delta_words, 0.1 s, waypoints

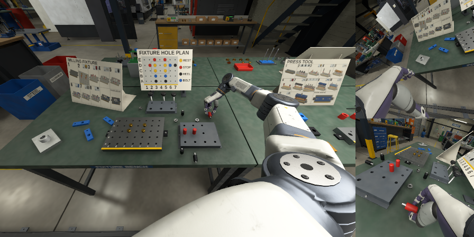R 205 528 545, 1 93 -37, -100 0 -3, 7, tips 15 32 124, 15 63 125, 7 45 64, -10 43 57, -22 41 52. L -579 281 24, 0 100 0, 47 0 -88, 96, tips 15 12 123, 21 -106 124, 4 -106 125, -13 -107 122, -28 -104 102. Base. Head -28 47. Camera 1417, 0 73 69, 100 0 0

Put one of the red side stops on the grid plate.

R left 49 up 38 near 8 tipaway 11 ccw 2 tipleft 1 close 6t501507498i501494499m500499501r500499500l501499501 L right 0 B500500500 E502500
